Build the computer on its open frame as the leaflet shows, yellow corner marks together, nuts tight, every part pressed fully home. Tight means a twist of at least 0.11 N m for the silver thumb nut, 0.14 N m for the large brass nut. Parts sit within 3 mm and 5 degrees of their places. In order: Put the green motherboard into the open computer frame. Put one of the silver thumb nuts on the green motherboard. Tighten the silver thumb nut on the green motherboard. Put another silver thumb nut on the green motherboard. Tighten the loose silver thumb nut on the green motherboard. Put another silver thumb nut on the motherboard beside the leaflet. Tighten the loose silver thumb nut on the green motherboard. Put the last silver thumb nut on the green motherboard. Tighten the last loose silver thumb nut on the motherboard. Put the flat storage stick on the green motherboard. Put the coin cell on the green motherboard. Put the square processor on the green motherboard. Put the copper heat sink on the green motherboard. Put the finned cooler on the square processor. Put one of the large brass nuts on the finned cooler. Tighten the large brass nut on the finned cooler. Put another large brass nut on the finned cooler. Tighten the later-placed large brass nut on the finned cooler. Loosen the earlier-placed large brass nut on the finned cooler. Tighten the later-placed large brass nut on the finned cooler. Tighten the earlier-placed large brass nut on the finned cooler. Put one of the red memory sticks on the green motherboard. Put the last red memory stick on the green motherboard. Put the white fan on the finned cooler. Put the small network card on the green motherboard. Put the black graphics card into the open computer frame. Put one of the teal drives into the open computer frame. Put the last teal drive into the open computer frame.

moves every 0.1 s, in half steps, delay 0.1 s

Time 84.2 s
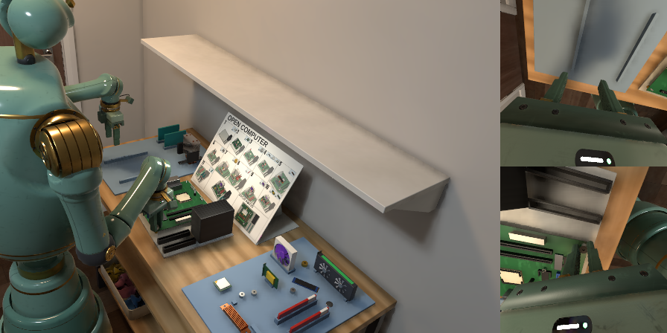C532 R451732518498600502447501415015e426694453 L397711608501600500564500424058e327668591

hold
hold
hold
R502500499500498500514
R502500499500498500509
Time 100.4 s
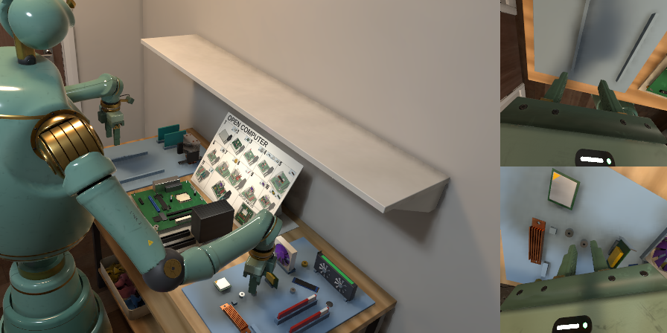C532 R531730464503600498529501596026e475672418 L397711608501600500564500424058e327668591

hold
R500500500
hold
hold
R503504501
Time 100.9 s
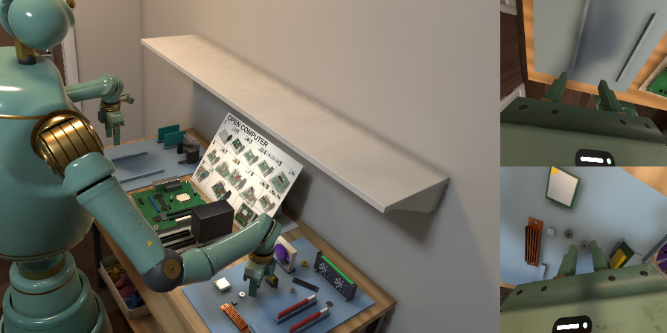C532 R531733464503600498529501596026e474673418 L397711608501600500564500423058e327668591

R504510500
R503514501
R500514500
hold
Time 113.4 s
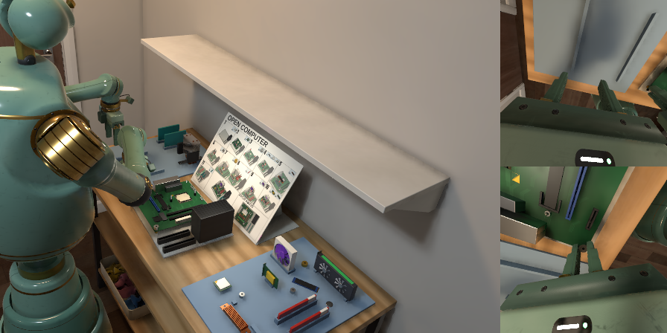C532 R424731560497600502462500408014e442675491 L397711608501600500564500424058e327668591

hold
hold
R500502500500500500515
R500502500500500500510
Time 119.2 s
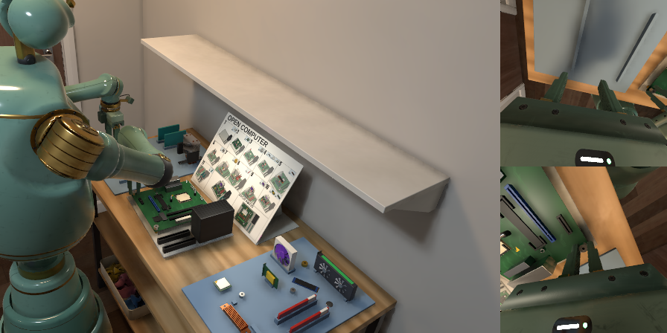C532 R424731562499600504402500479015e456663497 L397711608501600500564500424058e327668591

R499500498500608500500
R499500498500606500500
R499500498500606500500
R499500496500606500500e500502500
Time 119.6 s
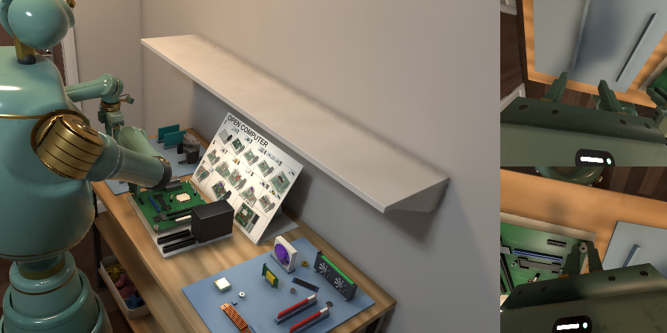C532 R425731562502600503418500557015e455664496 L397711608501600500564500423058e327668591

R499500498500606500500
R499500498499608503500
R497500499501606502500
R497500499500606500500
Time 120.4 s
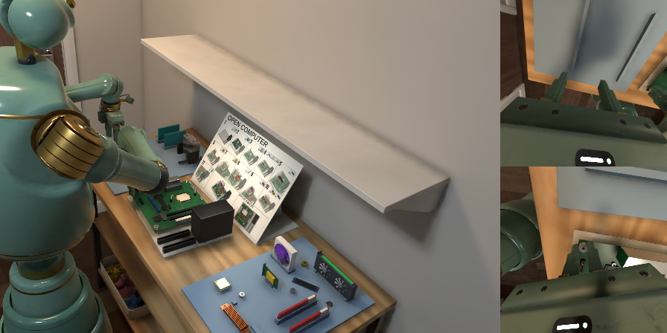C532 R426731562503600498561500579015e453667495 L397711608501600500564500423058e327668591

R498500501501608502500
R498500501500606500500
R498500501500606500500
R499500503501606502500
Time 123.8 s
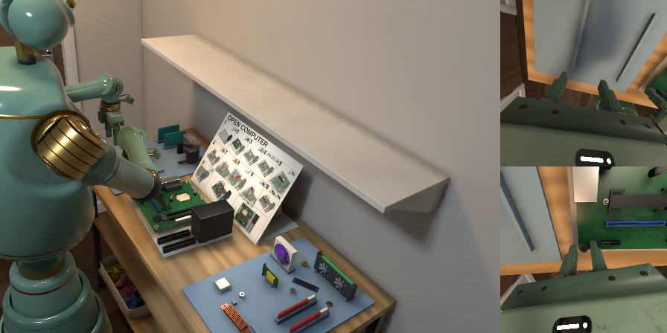C532 R426731560497600498580501440024e449671492 L397711608501600500564500424058e327668591

R499498498499394498500
R500498500500394500500
R502500499500394500500
R502498499500394500500
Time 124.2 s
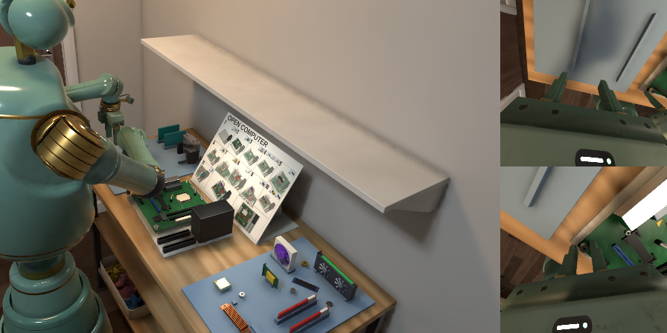C532 R426731561500600497599500516024e451669494 L397711608501600500564500424058e327668591

R500498500500394500500
R502498499499394498500
R502500499499394498500
R500500500500394500500
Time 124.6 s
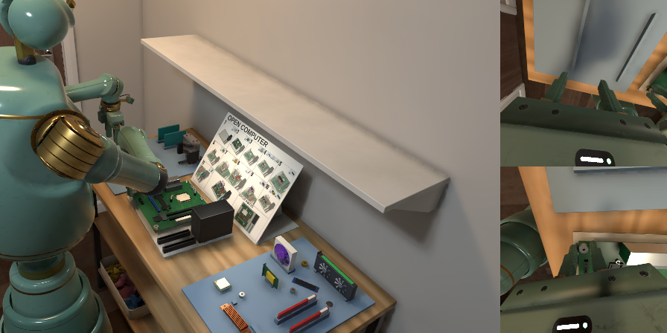C532 R426731562503600498556500583024e453667495 L397711608501600500564500424058e327668591

R500498500500394500500
R500498500500394500500
R500500500500394500500
R499500498500394500500
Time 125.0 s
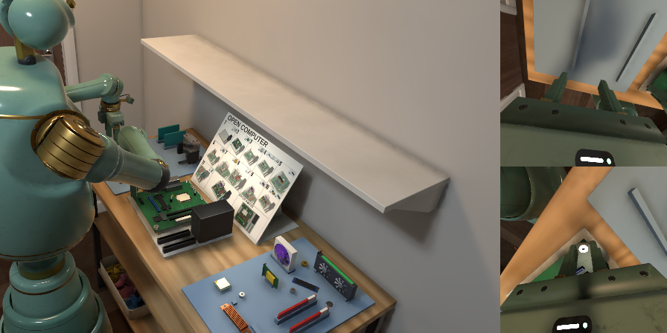C532 R426731562504600501479500598024e454665496 L397711608501600500564500424058e327668591

R499500498500394500500
R498498501500392500500
R498498501500392500500e505488507
R498500501500394500500
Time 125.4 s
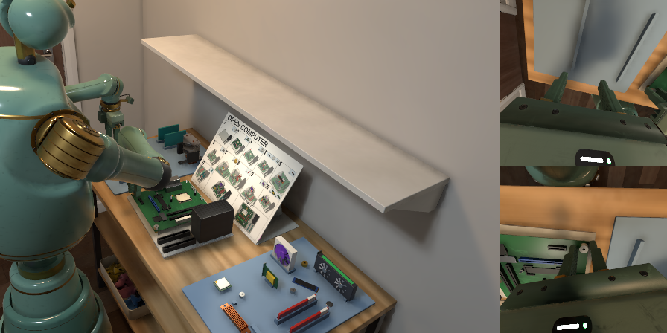C532 R425731562502600503414500551024e455664496 L397711608501600500564500424058e327668591

R500500500500394500500
R500498500500394500500
R500498500500398500500
R497500499500418500500
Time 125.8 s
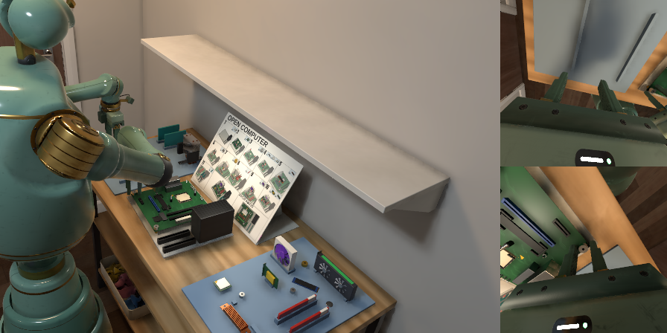C532 R424731561500600503404501473024e456662497 L397711608501600500564500424058e327668591

R499500498501440502500
R500498500501468502500
R500500500500490500500
hold
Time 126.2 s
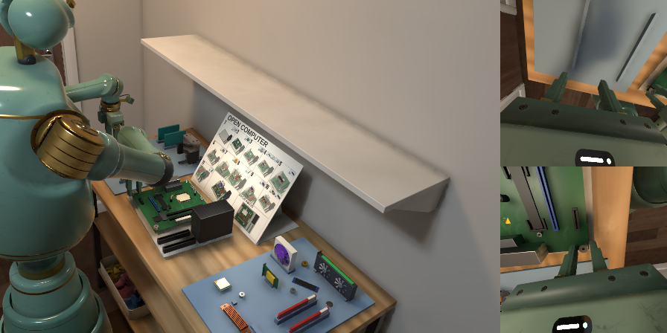C532 R424731561497600503426500432024e456662497 L397711608501600500564500424058e327668591

R499500498500500500476
hold
hold
hold
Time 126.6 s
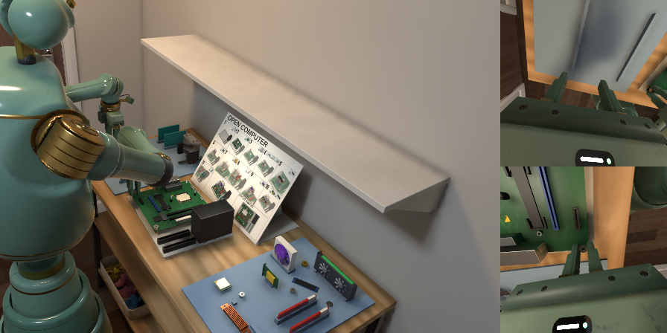C532 R424731561498600503427500432015e456662497 L397711608501600500564500424058e327668591

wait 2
R499498498500504500500
R499498498500524500500
R499500498500548500500
R499500498500574500500
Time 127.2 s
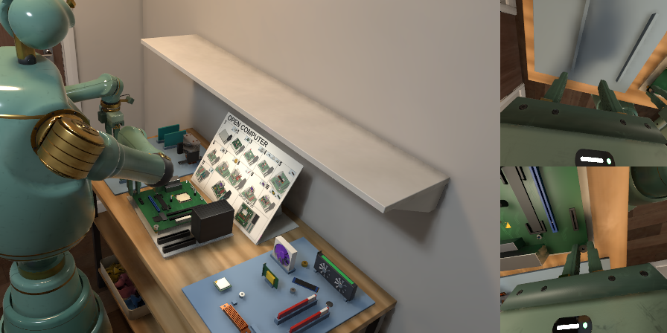C532 R424731561498600503419500442015e456662497 L397711609501600500564500424058e327668591

R499498498500594500500
R499498498500604500500
R499498498500606500500
R499498498500608500500
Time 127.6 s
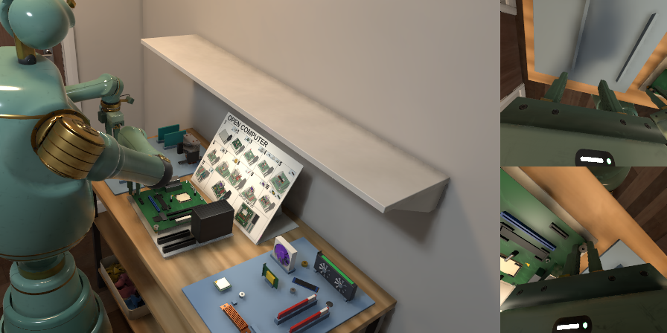C532 R424731562501600504400500509015e456663497 L397711609501600500564500424058e327668591

R499498498500608500500
R499498498501608502500e499500498
R497498499501606502500
R497498499500606500500
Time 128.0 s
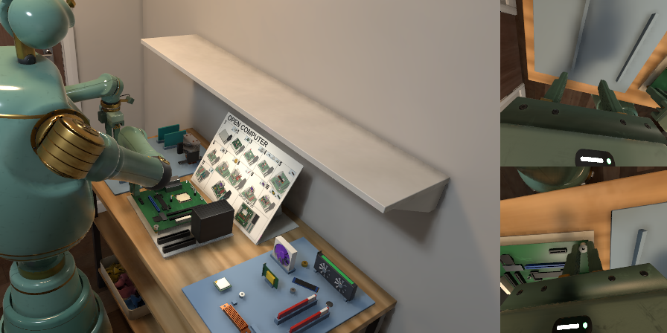C532 R425731562503600503439500579015e455664496 L397711609501600500564500423058e327668591

R497498499500606500500
R497498499501606502500
R497498499501606502500
R497498499501606502500
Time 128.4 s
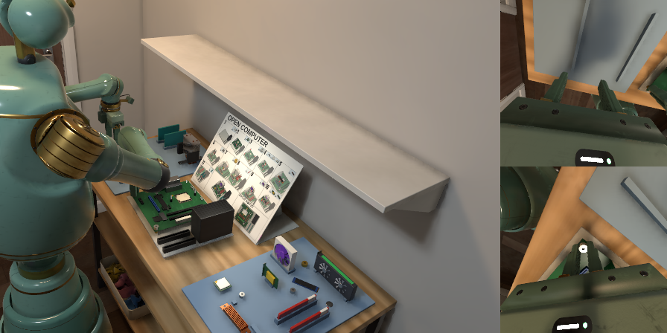C532 R426731562504600500515500599015e454665495 L397711608501600500564500423058e327668591

R497498499501608502500
R497498499501608502500
R496498501500606500500
R496498501500606500500e494506500
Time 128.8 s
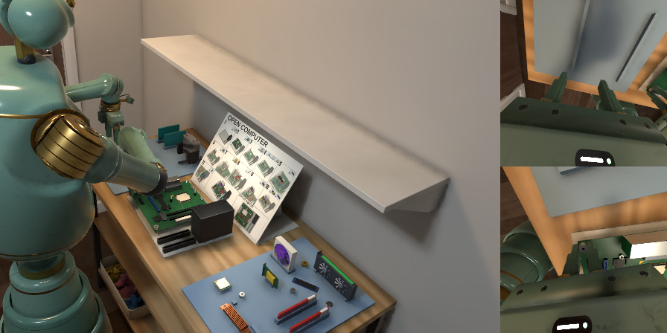C532 R427731561502600497582500557015e453667494 L397711608501600500564500424058e327668591

R496498501501606502500
R496498501501606502500
R496500501501606502500
R496500501501606502500
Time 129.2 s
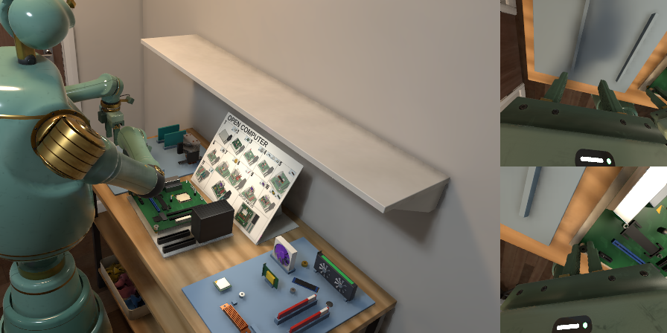C532 R426731560499600496598500479014e451669494 L397711608501600500564500423058e327668591

R496498501501606502500
R498498501500606500500
R498498501502606499500
R499498503502606499500e490508496
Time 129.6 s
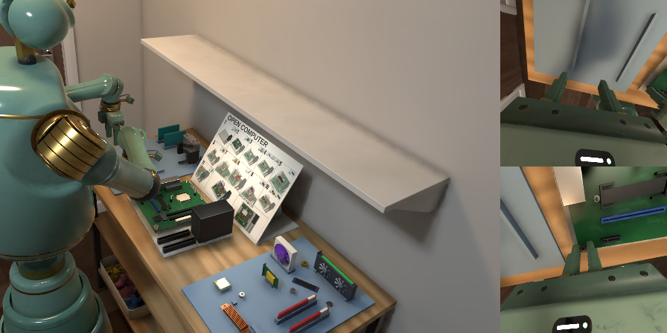C532 R425731560497600498552500415014e448672493 L397711608501600500564500424058e327668591

R499498503501602502500
R499500503501584502500
R500500500502560499500
R500500500502532499500
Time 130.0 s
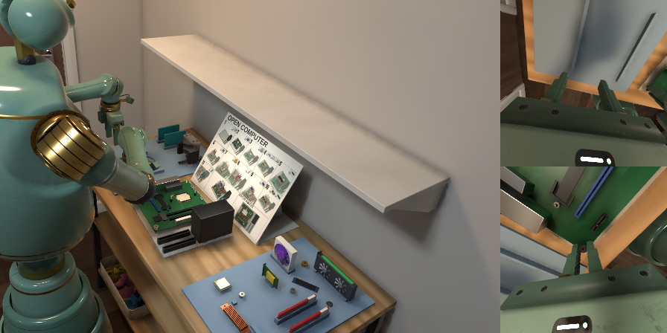C532 R425731560496600501486500401014e445674492 L397711608501600500564500423058e327668591

hold
hold
R500500500500500500500
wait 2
R500500500500500500514
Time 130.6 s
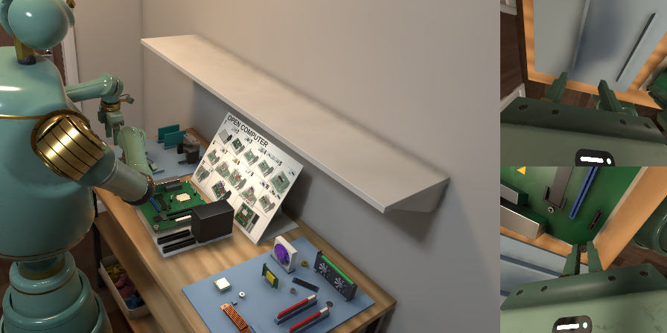C532 R424731560497600501477501403014e444674491 L397711608501600500564500424058e327668591

R500500500500500500510
hold
hold
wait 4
R500500500500478500500
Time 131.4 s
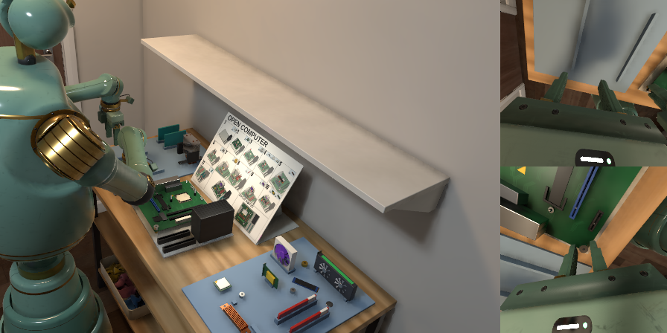C532 R424731560497600501477501403024e444674491 L397711608501600500564500424058e327668591

R500500500500452500500
R499498498500424500500
R499498498500404500500
R499500498500396500500e520484507
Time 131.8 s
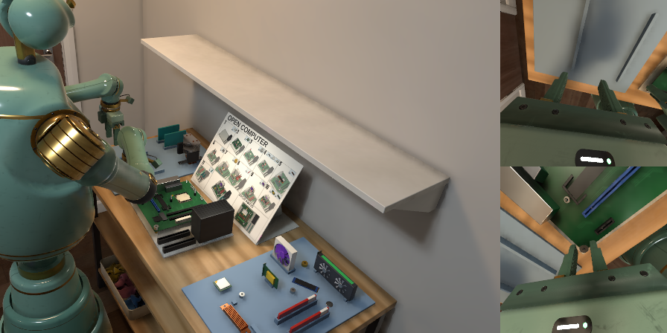C532 R425731560496600500521501402024e446673492 L397711608501600500564500424058e327668591

R499500498500394500500
R502500499500392500500
R502498499500394500500
R499498498500394500500
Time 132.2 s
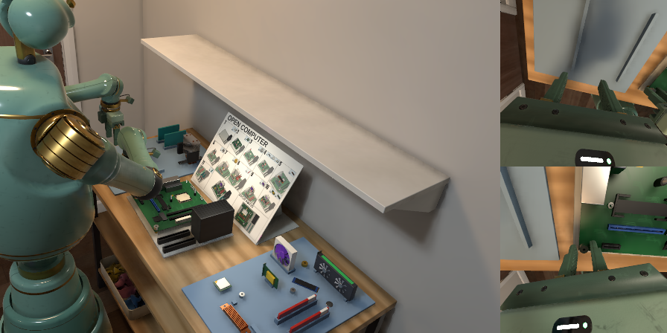C532 R426732560498600498585500448024e449671493 L397711608501600500564500424058e327668591

R500498500500394500500
R500500500500394500500
R500500500500394500500
R501500497499394498500
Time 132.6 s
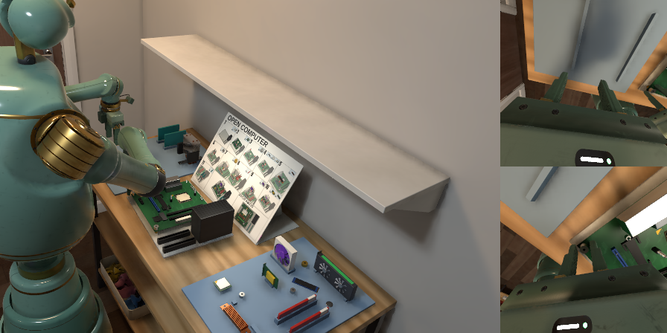C532 R426731561500600497597500526024e452668494 L397711608501600500564500424058e327668591

R501498497499394498500
R500498500500394500500
R501500502500394500500
R500500500500394500500
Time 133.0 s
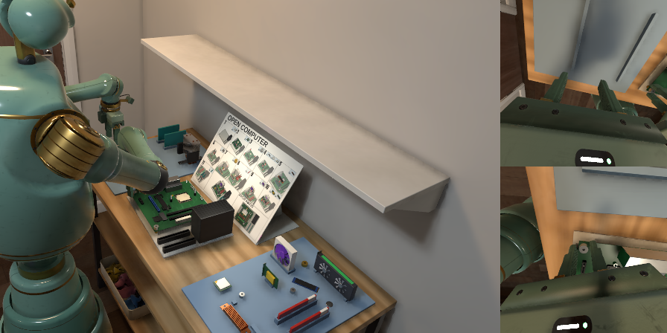C532 R426731562503600498548500588024e453667495 L397711608501600500564500424058e327668591

R500498500500394500500
R500498500500394500500
R500500500500394500500
R500500500500394500500
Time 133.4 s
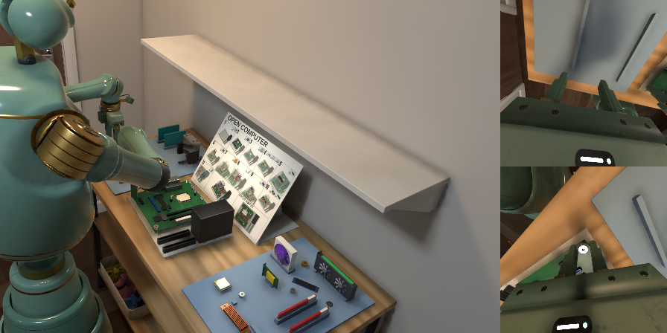C532 R425731562503600501469500595024e454665496 L397711608501600500564500424058e327668591

R500498500500394500500
R500498500502394499500
R499500498502394499500
R499500498500394500500
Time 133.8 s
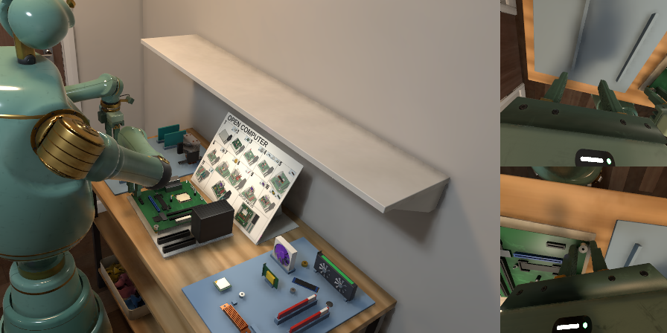C532 R424731562502600504410500543024e455664496 L397711608501600500564500424058e327668591

R498498501500392500500
R498498501500392500500
R499500498500398500500
R499500498500418500500
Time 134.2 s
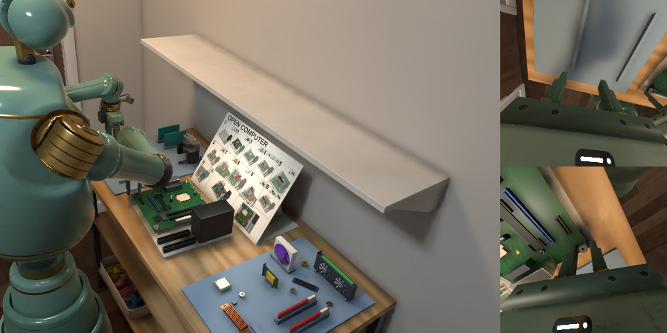C532 R424731561499600504407500464024e456663497 L397711608501600500564500424058e327668591

R500498500500440500500
R500498500500468500500
R499500498500490500500
R499500498
